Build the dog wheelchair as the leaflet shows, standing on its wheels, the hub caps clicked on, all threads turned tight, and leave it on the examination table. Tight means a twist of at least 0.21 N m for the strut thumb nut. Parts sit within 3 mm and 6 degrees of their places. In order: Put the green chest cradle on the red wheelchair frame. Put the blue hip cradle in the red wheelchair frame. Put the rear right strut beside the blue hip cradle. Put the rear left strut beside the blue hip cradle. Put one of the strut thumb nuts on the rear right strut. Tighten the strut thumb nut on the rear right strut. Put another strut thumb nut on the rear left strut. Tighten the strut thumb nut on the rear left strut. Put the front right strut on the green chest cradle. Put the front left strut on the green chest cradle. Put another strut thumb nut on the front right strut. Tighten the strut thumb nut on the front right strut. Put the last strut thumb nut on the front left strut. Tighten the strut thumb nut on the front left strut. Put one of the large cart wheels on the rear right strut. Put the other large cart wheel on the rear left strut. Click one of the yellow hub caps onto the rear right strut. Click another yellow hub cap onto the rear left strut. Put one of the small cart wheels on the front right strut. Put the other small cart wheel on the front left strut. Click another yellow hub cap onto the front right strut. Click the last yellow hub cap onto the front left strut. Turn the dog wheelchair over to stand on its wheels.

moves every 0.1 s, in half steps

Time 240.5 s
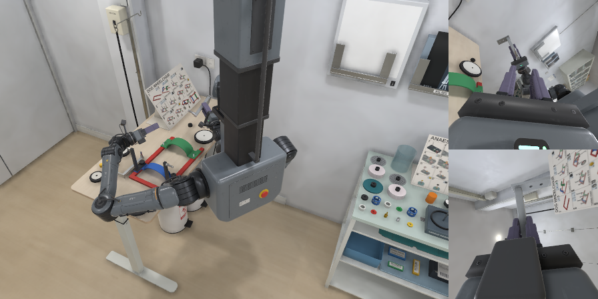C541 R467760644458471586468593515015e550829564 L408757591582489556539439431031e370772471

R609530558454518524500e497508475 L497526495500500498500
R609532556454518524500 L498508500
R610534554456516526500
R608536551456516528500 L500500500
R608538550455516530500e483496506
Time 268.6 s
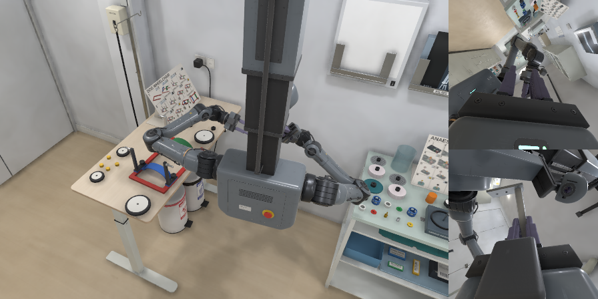C541 R553724541431442457565424500015e649797511 L528768591588519456543428554031e408758563

R570430433536508499500 L499556504502498500500
R573438429535508499500 L499528504
R575444428533508499500
R579452426530508500500 L500502498
R582460423528506500500
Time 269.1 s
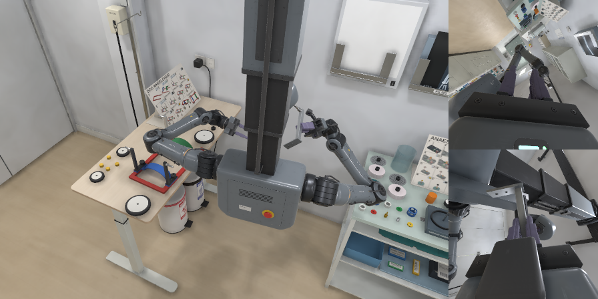C541 R573708521426459447561427470015e662788501 L528773591588520457543428554031e408759563

R584470421528504500500e528492443 L500500500
R588478421528504500500e515504448
R590488422526502500500e500524460
R592496422524500501500
R594508422524498501500
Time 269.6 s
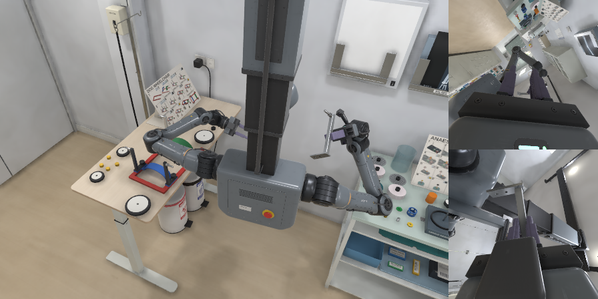C541 R597704498423475442559436450015e664791488 L528773591588520457543428554031e408759563

R595518427524498501500
R595526430524496501500
R594534436524494501500
R591542444522494499500
R586546451522494499500
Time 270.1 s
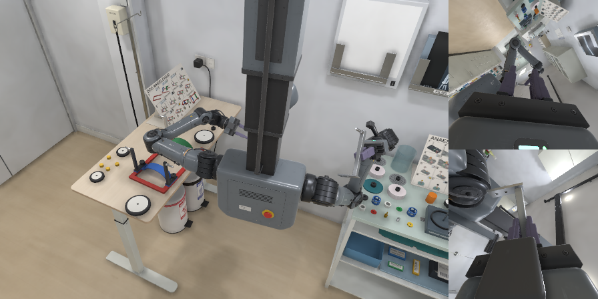C541 R622713479423490436559448438015e643804511 L528773591588520457543428554031e408759563

R585552455522492499500
R584558461521490497500
R581562469521490497500
R576562474521488495500
R565556481517490494500
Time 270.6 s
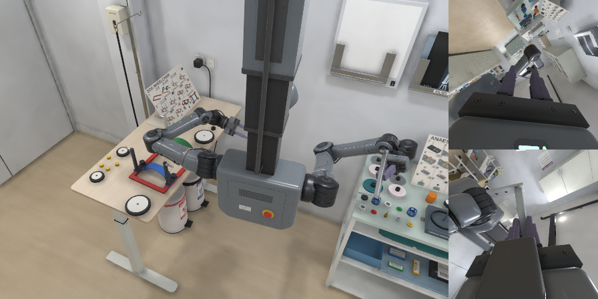C541 R643730469428505431562460432015e616770550 L528773591588520457543428554031e408759563

R552546487515492496500
R542538492513492496500
R537534495511494495500
R523522497506496497500
R508506499
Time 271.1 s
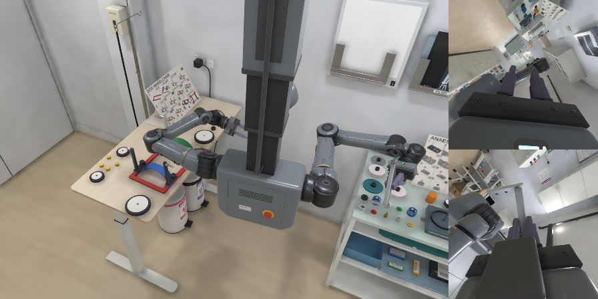C541 R652739467431513429563464432015e614744553 L528773591588520457543428554031e408759563

hold
hold
hold
B500500503
B500501508
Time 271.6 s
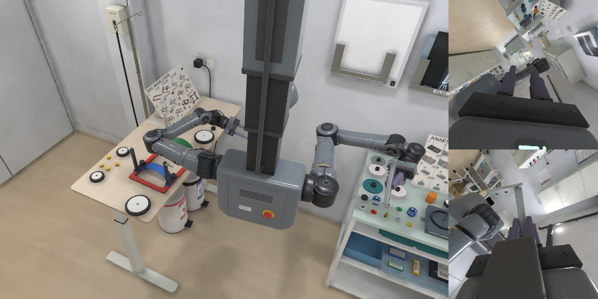C541 R652738468432513428564464432015e614743553 L527773591588520457543428554031e408759562

B500503514
B501504520
B501504525
B501505531
B500507537
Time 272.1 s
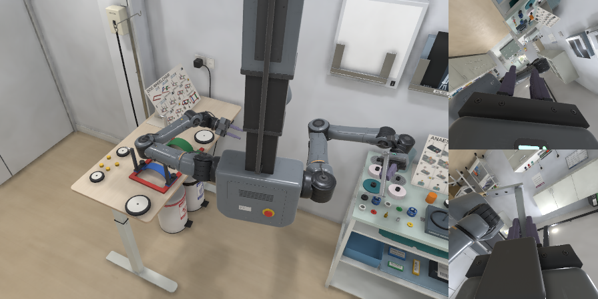C541 R651738480439513422570464439015e606743561 L515773591592520466537428558031e400759553

B500508542
B501508547
B501509552
B501509557
B501510561
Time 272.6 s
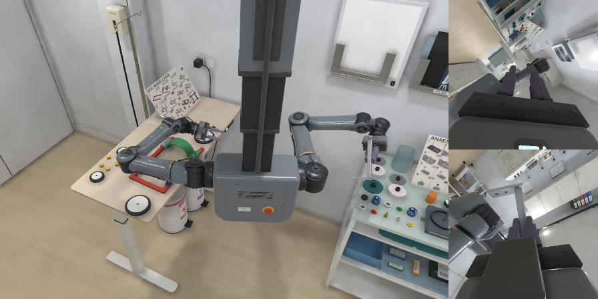C541 R644738506455513412581464454015e585743575 L488773588597520485525428564031e384759528

B501511565
B501512568
B501513572
B501513574
B501513577
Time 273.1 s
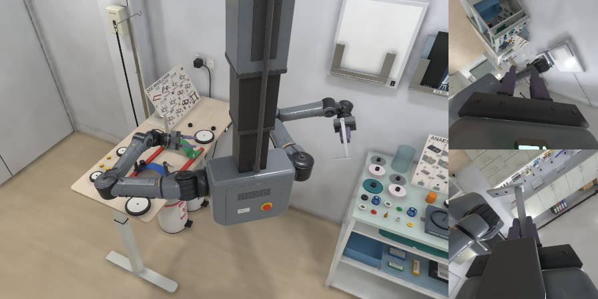C541 R626739538481513403591464478015e551743589 L454773575597520512506428569031e371759490

B501514579
B501514581
B501514582
B501514583
B501514583
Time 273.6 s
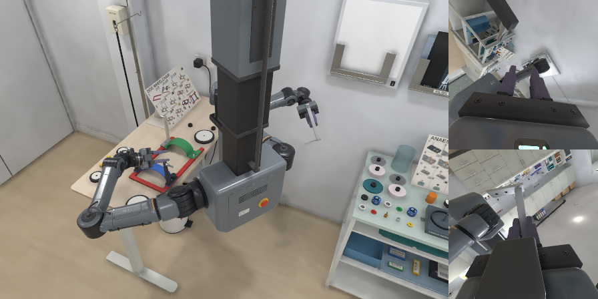C541 R596738568513513402593464507015e509743593 L421773549589520542485428567031e368759443

B501515584
B501515583
B501514582
B501514581
B501514579
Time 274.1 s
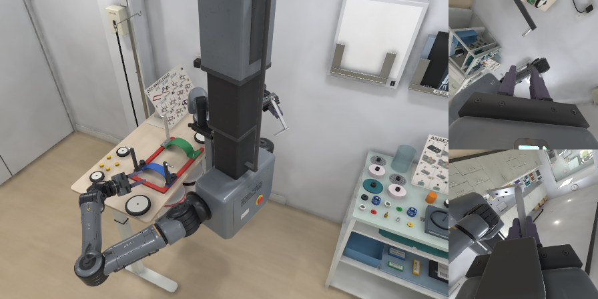C541 R558738587543513411586464536015e468743583 L398773514571520567464428559031e381759396

B501513577
B501513575
B501512572
B501512569
B501511565
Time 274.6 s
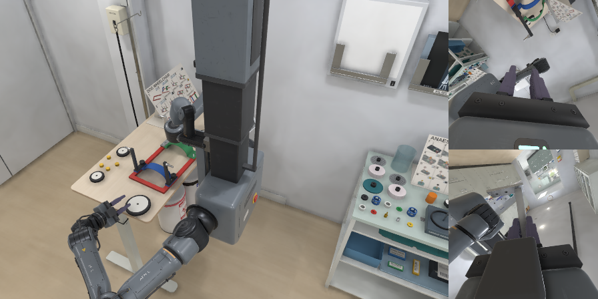C541 R521738593566513426573464558015e435743563 L388773478549520585449428547031e405759360

B501510561
B501510557
B501509552
B501508547
B501507542
